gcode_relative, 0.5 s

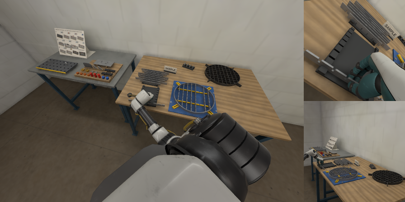R 479 -326 29, 0 0 -100, 66 -75 0, 0, tips 15 39 124, 23 53 125, 6 53 125, -10 41 61, -21 40 56. Base. Head -38 52. Camera 50 -50 698, 48 -38 -79, -62 -79 0

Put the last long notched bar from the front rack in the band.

G91 G1 X0.8 Y0.3 Z12.0
M100 (thumb) -0.9 -0.3 0.2
M100 (ring) 0.1 0.9 -3.7
M100 (little) -1.2 1.3 -4.3
